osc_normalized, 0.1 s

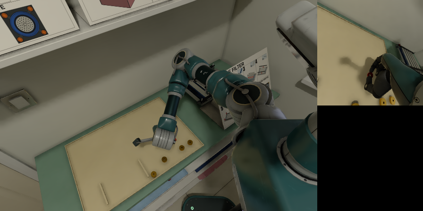R 328 -292 906, 0 0 -100, 19 -98 0, 5, tips 17 32 107, 18 59 108, 7 45 65, -10 42 57, -22 41 53. Base. Camera 259 112 1649, 8 -65 -76, -100 -4 -7

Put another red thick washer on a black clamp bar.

[-0.024, -0.076, 0.014, 0.001, 0.000, -0.099, 1.00, 0.000, 0.000, 0.000, 0.000, 0.000, 0.000, 0.000, 0.000, 0.000, 0.000, 0.000, 0.000, 0.000, 0.000, 0.000, 0.000, 0.000, 0.000]
